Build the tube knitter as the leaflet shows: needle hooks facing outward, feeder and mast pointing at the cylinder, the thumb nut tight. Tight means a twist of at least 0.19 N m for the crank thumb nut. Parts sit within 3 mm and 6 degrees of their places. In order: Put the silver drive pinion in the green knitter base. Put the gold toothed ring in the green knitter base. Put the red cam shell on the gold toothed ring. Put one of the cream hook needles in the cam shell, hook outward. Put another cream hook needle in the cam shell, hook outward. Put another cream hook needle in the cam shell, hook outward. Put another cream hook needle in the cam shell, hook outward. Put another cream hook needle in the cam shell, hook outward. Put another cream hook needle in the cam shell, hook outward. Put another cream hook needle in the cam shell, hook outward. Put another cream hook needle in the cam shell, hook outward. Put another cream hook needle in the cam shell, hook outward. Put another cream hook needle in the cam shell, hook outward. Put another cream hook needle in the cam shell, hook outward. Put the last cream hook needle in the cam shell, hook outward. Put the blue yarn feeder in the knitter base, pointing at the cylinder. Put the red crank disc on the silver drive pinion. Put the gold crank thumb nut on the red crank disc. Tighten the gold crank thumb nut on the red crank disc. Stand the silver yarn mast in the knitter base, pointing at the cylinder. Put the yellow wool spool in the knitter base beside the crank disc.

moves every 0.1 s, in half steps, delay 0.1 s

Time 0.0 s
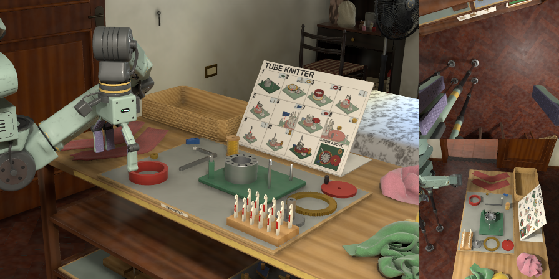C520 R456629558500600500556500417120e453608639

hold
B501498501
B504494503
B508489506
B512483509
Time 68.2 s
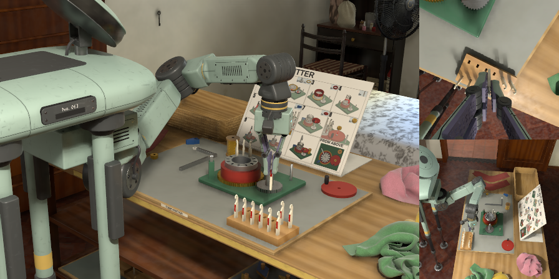C520 R542652612500600500598500480004e481615674

R494476587500410500500e440488515
R494484587500412500500e452500515
R496492587500412500500
R494494587502412501500e453496509
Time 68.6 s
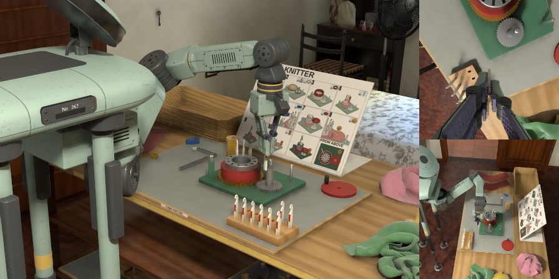C520 R540647631500600499589500545004e468612677

R491498588502410501500e460508512
R492504590500410500500
R492508590500410500500
R493508589502410501500e465498503
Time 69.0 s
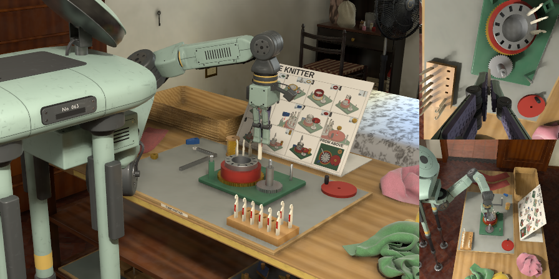C520 R539647650500600499542501591004e458612679

R494514587502412501500e475514511
R494522585502416501500e476510509
R496530575502436501500
R495534558502462501500
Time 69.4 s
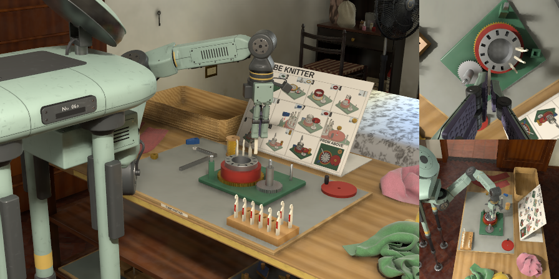C520 R538651668500600500481500598004e452613680

R498524531501484498500
R499508510501496498500
hold
hold
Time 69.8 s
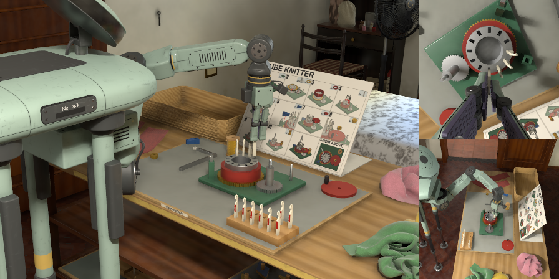C520 R537655674500600500470500595004e449614681

R500502500
R500506500
R500508500501500498500
R500510500
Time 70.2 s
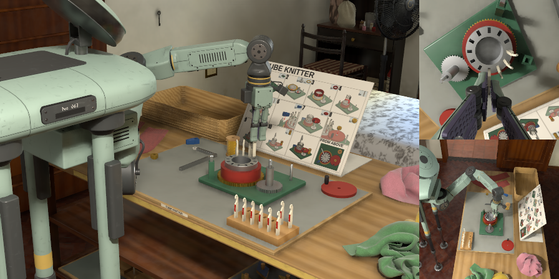C520 R537656674500600500470500595004e449614681

R500510500
R502508501
R502508501
hold
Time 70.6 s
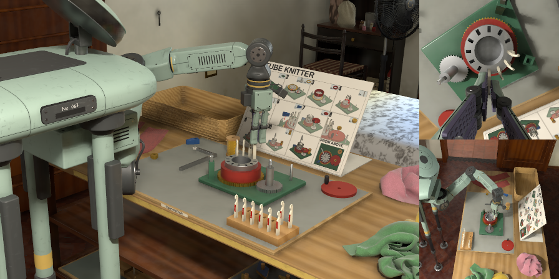C520 R537658674501600500470500595004e449615682

hold
hold
R500512500
R500524500
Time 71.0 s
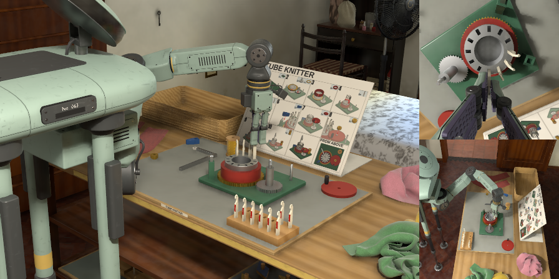C520 R537658674501600500470500595004e449615682

R500532500
R500530500
R500522500
R500514500500500500514
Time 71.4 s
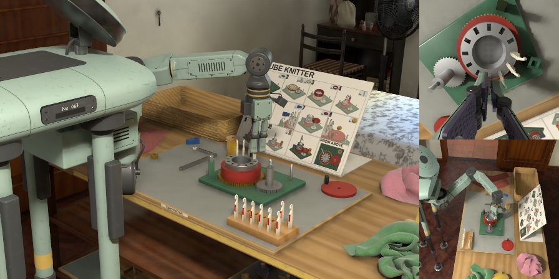C520 R537665674501600500470500595004e448618683

R500506500500500500503
hold
hold
hold
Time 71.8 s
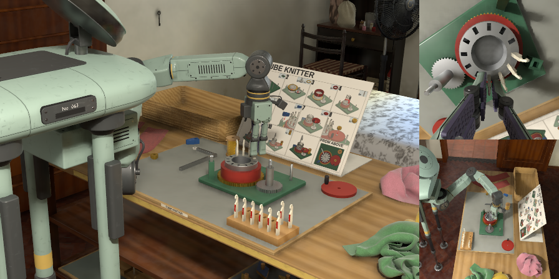C520 R537666674501600500470500595008e448619683

hold
hold
hold
R500472500
R500442500500502500500
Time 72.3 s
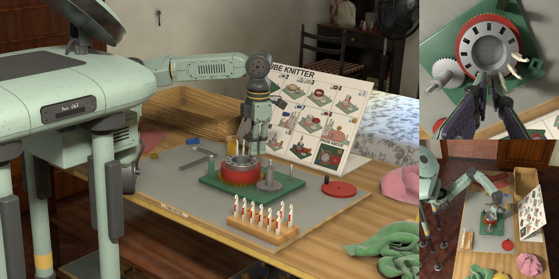C520 R537666674501600500470500595008e448619683

R499418496500508500500
R501408492500518500505
R504400476500548500500
R508402452499578502500
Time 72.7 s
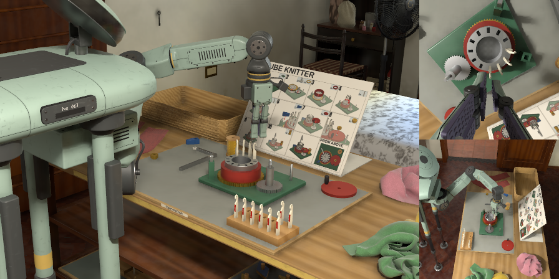C520 R537650673501600500477500597009e450612680

R511422425501592503500
R514444403502594501500
R515468389500596500500
R517490383499596502500
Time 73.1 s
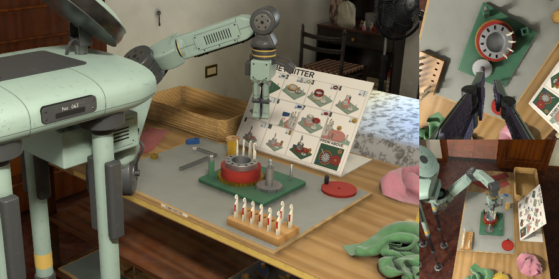C520 R539633659501600500538499593013e459609677

R517510383499596502500
R517524383499594502500
R515534387500594500500
R515544389498596499500
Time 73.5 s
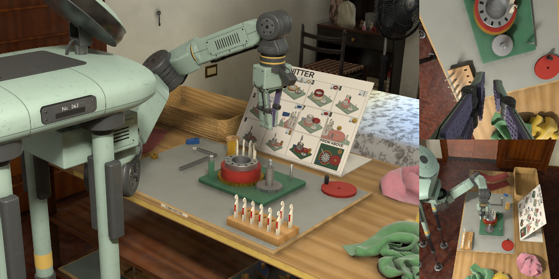C520 R543633634500600500589500546013e473612676

R515554395497594501500e561520481
R515562401499592502500e558520478
R513574407500594500500e561534481
R512584422498588499500e549532485
